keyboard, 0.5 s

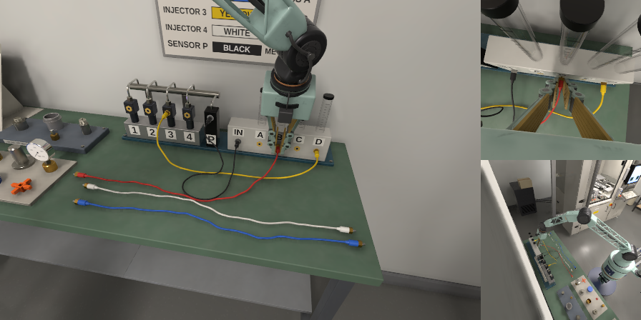R 132 437 637, 5 95 32, 99 0 -16, 12. Base. Camera 508, 2 61 79, 100 -3 0

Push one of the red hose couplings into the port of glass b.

> r1 s2 x12
